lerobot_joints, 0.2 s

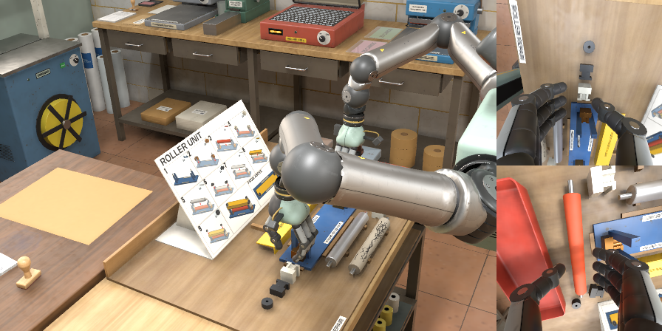R joints 117 45 -118 113 -70 16 73, 495 -212 954, 1 10 -99, 10 99 10, 41, tips 0 -31 145, 23 29 146, 0 28 146, -23 29 146. L joints 126 47 -120 120 -75 19 -20, 460 240 991, 0 0 -100, 100 0 0, 38, tips 0 28 145, 23 -28 147, 0 -27 147, -23 -27 147. Torso joints 699. Base. Camera -53 1201 1825, 47 -73 -49, -86 -51 -5
{"right_j1.pos": 117.2, "right_j2.pos": 45.1, "right_j3.pos": -117.5, "right_j4.pos": 113.3, "right_j5.pos": -69.8, "right_j6.pos": 16.0, "right_j7.pos": 72.7, "right_grip.pos": 33, "right_thumb_x.pos": 0.0, "right_thumb_y.pos": -30.6, "right_thumb_z.pos": 144.7, "right_index_x.pos": 23.0, "right_index_y.pos": 28.8, "right_index_z.pos": 146.5, "right_middle_x.pos": 0.0, "right_middle_y.pos": 28.4, "right_middle_z.pos": 146.3, "right_ring_x.pos": -23.0, "right_ring_y.pos": 28.9, "right_ring_z.pos": 146.5, "left_j1.pos": 126.1, "left_j2.pos": 46.6, "left_j3.pos": -119.9, "left_j4.pos": 120.4, "left_j5.pos": -75.4, "left_j6.pos": 19.3, "left_j7.pos": -20.1, "left_grip.pos": 30, "left_thumb_x.pos": 0.0, "left_thumb_y.pos": 28.4, "left_thumb_z.pos": 145.0, "left_index_x.pos": 23.0, "left_index_y.pos": -27.6, "left_index_z.pos": 146.8, "left_middle_x.pos": 0.0, "left_middle_y.pos": -27.4, "left_middle_z.pos": 146.9, "left_ring_x.pos": -23.0, "left_ring_y.pos": -27.1, "left_ring_z.pos": 146.7, "t1.pos": 699.3, "forward.pos": 0.0, "left.pos": 0.0, "turn_left.pos": 0.0}

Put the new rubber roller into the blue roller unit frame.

{"right_j1.pos": 115.5, "right_j2.pos": 44.9, "right_j3.pos": -117.9, "right_j4.pos": 113.2, "right_j5.pos": -68.7, "right_j6.pos": 14.2, "right_j7.pos": 72.6, "right_grip.pos": 33, "right_thumb_x.pos": 0.0, "right_thumb_y.pos": -31.0, "right_thumb_z.pos": 144.8, "right_index_x.pos": 23.0, "right_index_y.pos": 29.6, "right_index_z.pos": 146.7, "right_middle_x.pos": 0.0, "right_middle_y.pos": 28.8, "right_middle_z.pos": 146.4, "right_ring_x.pos": -23.0, "right_ring_y.pos": 28.7, "right_ring_z.pos": 146.5, "left_j1.pos": 125.9, "left_j2.pos": 46.3, "left_j3.pos": -120.1, "left_j4.pos": 119.2, "left_j5.pos": -75.6, "left_j6.pos": 19.3, "left_j7.pos": -21.2, "left_grip.pos": 30, "left_thumb_x.pos": 0.0, "left_thumb_y.pos": 28.9, "left_thumb_z.pos": 145.1, "left_index_x.pos": 23.0, "left_index_y.pos": -27.7, "left_index_z.pos": 146.8, "left_middle_x.pos": 0.0, "left_middle_y.pos": -27.8, "left_middle_z.pos": 146.8, "left_ring_x.pos": -23.0, "left_ring_y.pos": -27.3, "left_ring_z.pos": 146.7, "t1.pos": 699.4, "forward.pos": 0.1, "left.pos": 0.0, "turn_left.pos": 0.0}
